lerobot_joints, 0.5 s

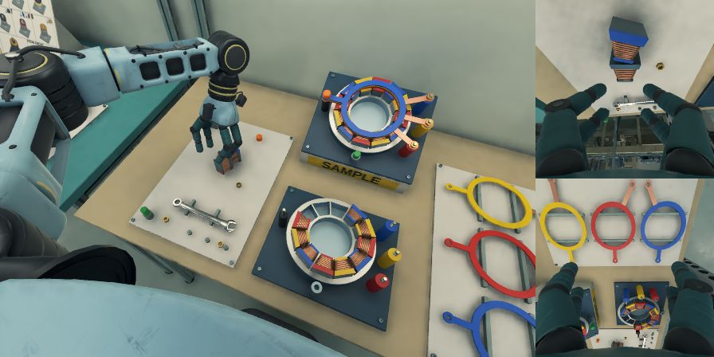R joints 133 74 -119 112 -75 97 36, 413 -340 1131, 0 0 -100, -100 0 0, 112, tips 19 -66 131, 19 66 131, -19 66 131, -19 -66 131. L joints 83 51 -93 86 97 -104 115, 436 294 979, -42 8 -91, -20 -98 0, 44, tips 19 30 131, 19 -30 131, -19 -30 131, -19 30 131. Torso joints 761. Base. Camera 119 26 1448, 51 21 -83, 38 -93 0
{"right_j1.pos": 133.3, "right_j2.pos": 74.3, "right_j3.pos": -119.5, "right_j4.pos": 112.1, "right_j5.pos": -75.2, "right_j6.pos": 97.5, "right_j7.pos": 36.0, "right_grip.pos": 100, "right_thumb_x.pos": 18.6, "right_thumb_y.pos": -65.9, "right_thumb_z.pos": 131.1, "right_index_x.pos": 18.6, "right_index_y.pos": 65.8, "right_index_z.pos": 131.2, "right_middle_x.pos": -18.6, "right_middle_y.pos": 65.7, "right_middle_z.pos": 131.2, "right_ring_x.pos": -18.6, "right_ring_y.pos": -65.7, "right_ring_z.pos": 131.2, "left_j1.pos": 83.4, "left_j2.pos": 50.5, "left_j3.pos": -92.8, "left_j4.pos": 86.1, "left_j5.pos": 96.9, "left_j6.pos": -104.5, "left_j7.pos": 115.2, "left_grip.pos": 39, "left_thumb_x.pos": 18.7, "left_thumb_y.pos": 30.0, "left_thumb_z.pos": 131.2, "left_index_x.pos": 18.6, "left_index_y.pos": -30.2, "left_index_z.pos": 130.9, "left_middle_x.pos": -18.6, "left_middle_y.pos": -29.9, "left_middle_z.pos": 131.1, "left_ring_x.pos": -18.6, "left_ring_y.pos": 30.4, "left_ring_z.pos": 131.0, "t1.pos": 760.9, "forward.pos": 0.0, "left.pos": 0.0, "turn_left.pos": 0.0}

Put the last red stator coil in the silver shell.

{"right_j1.pos": 133.3, "right_j2.pos": 74.3, "right_j3.pos": -119.5, "right_j4.pos": 112.1, "right_j5.pos": -75.2, "right_j6.pos": 97.5, "right_j7.pos": 36.0, "right_grip.pos": 100, "right_thumb_x.pos": 18.6, "right_thumb_y.pos": -65.8, "right_thumb_z.pos": 131.2, "right_index_x.pos": 18.6, "right_index_y.pos": 65.7, "right_index_z.pos": 131.2, "right_middle_x.pos": -18.6, "right_middle_y.pos": 65.7, "right_middle_z.pos": 131.2, "right_ring_x.pos": -18.6, "right_ring_y.pos": -65.7, "right_ring_z.pos": 131.2, "left_j1.pos": 82.1, "left_j2.pos": 50.3, "left_j3.pos": -93.2, "left_j4.pos": 86.0, "left_j5.pos": 96.1, "left_j6.pos": -103.0, "left_j7.pos": 115.3, "left_grip.pos": 40, "left_thumb_x.pos": 18.7, "left_thumb_y.pos": 29.3, "left_thumb_z.pos": 131.2, "left_index_x.pos": 18.6, "left_index_y.pos": -29.8, "left_index_z.pos": 130.9, "left_middle_x.pos": -18.6, "left_middle_y.pos": -30.2, "left_middle_z.pos": 131.1, "left_ring_x.pos": -18.6, "left_ring_y.pos": 30.3, "left_ring_z.pos": 131.0, "t1.pos": 760.8, "forward.pos": -0.1, "left.pos": 0.0, "turn_left.pos": 0.0}
